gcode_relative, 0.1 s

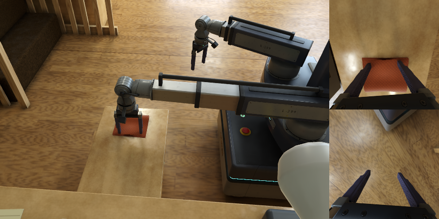R 414 -363 317, 1 0 -100, 64 77 1, 80. L 703 131 317, 0 0 -100, 100 7 0, 78. Camera 508 859 1186, 5 -70 -71, -100 -8 0

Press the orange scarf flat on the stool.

G4 P0
